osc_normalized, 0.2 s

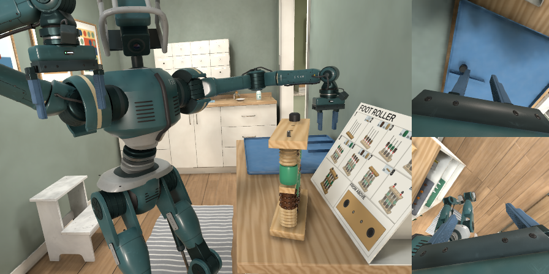R 259 -326 345, 0 0 -100, 0 -100 0, 110. L 463 568 140, 0 -1 -100, -74 -67 1, 45. Base. Camera 841 -560 408, -66 71 -25, 74 67 -7

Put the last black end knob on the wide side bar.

[0.000, 0.000, 0.000, 0.000, 0.000, 0.000, -1.00, 0.011, 0.193, -0.177, 0.010, 0.005, -0.068, 0.17, 0.000, 0.000, 0.000]
